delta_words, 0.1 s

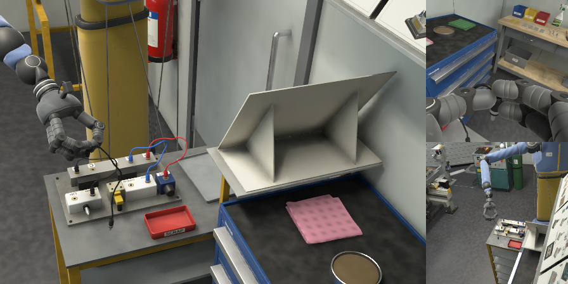R -247 796 1077, 62 45 -64, -67 -12 -74, 0, tips 0 -13 159, 15 3 158, -15 12 161. Base. Camera 1116, 4 57 82, 100 -6 0

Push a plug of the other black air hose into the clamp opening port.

R down 6t500516489i500493495m500483490 B500500500
